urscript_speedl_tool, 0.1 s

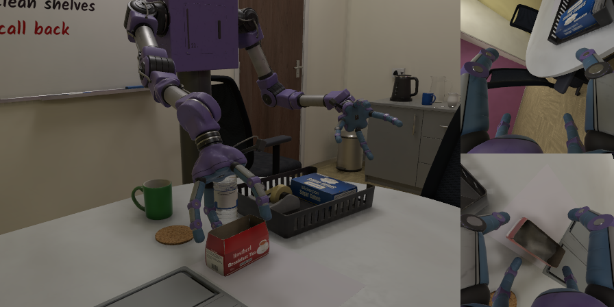R 11 373 803, 33 83 -46, -77 -5 -64, 171, tips 0 -85 179, 93 0 179, 0 105 179, -65 0 179. L 492 303 1398, 11 29 -95, -97 24 -3, 195, tips 0 110 179, 110 0 179, 0 -110 179, -110 0 179. Camera 456, 0 26 97, 100 2 0

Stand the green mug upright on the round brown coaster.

speedl(in_tool([0.073, 0.020, -0.168, 0.04, -0.09, -0.19]), a=5) # right
rq_move(32) # right
set_thumb([0.000, 0.000, 0.000]) # right
set_index([0.000, 0.000, 0.000]) # right
set_middle([0.000, 0.000, 0.000]) # right
set_ring([0.000, 0.000, 0.000]) # right
speedl(in_tool([0.000, 0.000, -0.001, 0.00, 0.00, 0.00]), a=5) # left
rq_move(0) # left
set_thumb([0.000, 0.000, 0.000]) # left
set_index([0.000, 0.000, 0.000]) # left
set_middle([0.000, 0.000, 0.000]) # left
set_ring([0.000, 0.000, 0.000]) # left
